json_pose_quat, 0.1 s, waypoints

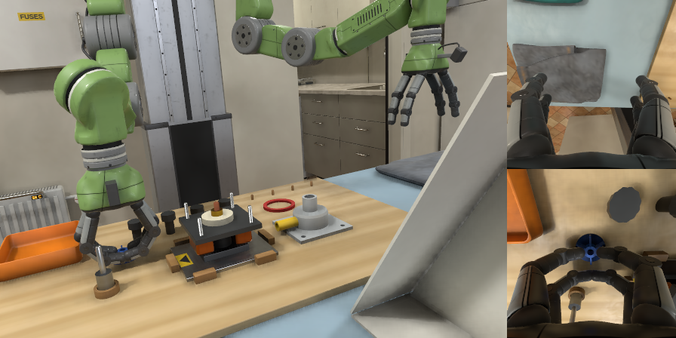R 515 -276 18, 0 0 -100, 1 100 0, 14, tips 18 -16 132, 18 15 132, -18 6 129, -18 -5 129. L 478 386 153, 0 0 -100, 0 -100 0, 126, tips 18 74 147, 18 -74 147, -18 -74 147, -18 74 147. Base. Camera 1091 -290 280, -89 38 -25, 41 91 -9
{"right": {"position": [0.515, -0.276, 0.018], "rotation": [0.000, 0.003, 1.000, 0.000], "gripper": 0.014, "thumb": [0.018, -0.016, 0.132], "index": [0.018, 0.015, 0.132], "middle": [-0.018, 0.006, 0.129], "ring": [-0.018, -0.005, 0.129]}, "left": {"position": [0.478, 0.386, 0.153], "rotation": [0.000, 1.000, 0.000, -0.001], "gripper": 0.126, "thumb": [0.018, 0.074, 0.147], "index": [0.018, -0.074, 0.147], "middle": [-0.018, -0.074, 0.147], "ring": [-0.018, 0.074, 0.147]}, "base": [0.000, 0.000, 0.000]}

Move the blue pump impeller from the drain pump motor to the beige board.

{"right": {"position": [0.515, -0.276, 0.016], "rotation": [0.001, 0.003, 1.000, 0.000], "gripper": 0.001, "thumb": [0.018, -0.005, 0.125], "index": [0.018, -0.001, 0.123], "middle": [-0.018, -0.003, 0.123], "ring": [-0.018, 0.005, 0.123]}, "left": {"rotation": [0.000, 1.000, 0.000, 0.000]}}
